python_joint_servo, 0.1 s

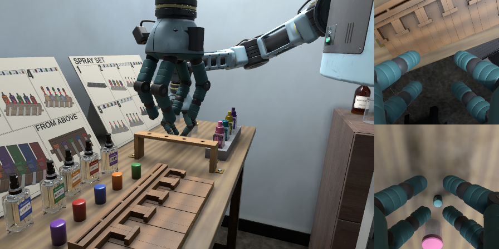R joints 54 47 -69 96 -115 86 -121, 474 -220 35, 0 0 -100, 97 -24 0, 14, tips 19 -17 130, 19 14 130, -19 14 130, -19 -14 130. L joints 84 56 -79 117 -90 97 -64, 421 196 206, 0 0 -100, -57 -82 0, 32, tips 19 24 131, 19 -24 131, -19 -24 131, -19 24 131. Torso joints 696. Base. Camera 349 613 301, 11 -96 -27, -99 -13 4
right.servo_j([0.935, 0.820, -1.204, 1.683, -2.002, 1.499, -2.106])
right.gripper.move(0.014)
right.move_thumb(0.019, -0.017, 0.130)
right.move_index(0.019, 0.014, 0.130)
right.move_middle(-0.019, 0.014, 0.130)
right.move_ring(-0.019, -0.014, 0.130)
left.servo_j([1.475, 0.973, -1.387, 2.045, -1.575, 1.685, -1.114])
left.gripper.move(0.032)
left.move_thumb(0.019, 0.024, 0.131)
left.move_index(0.019, -0.024, 0.131)
left.move_middle(-0.019, -0.024, 0.131)
left.move_ring(-0.019, 0.024, 0.131)
torso.move(0.696)
base.move(0.000, 0.000, 0.000)

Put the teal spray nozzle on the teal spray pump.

right.servo_j([0.918, 0.810, -1.219, 1.658, -2.018, 1.468, -2.139])
right.gripper.move(0.011)
right.move_thumb(0.019, -0.016, 0.130)
right.move_index(0.019, 0.013, 0.130)
right.move_middle(-0.019, 0.013, 0.130)
right.move_ring(-0.019, -0.014, 0.131)
left.servo_j([1.475, 0.973, -1.387, 2.047, -1.575, 1.685, -1.114])
left.move_middle(-0.019, -0.023, 0.131)
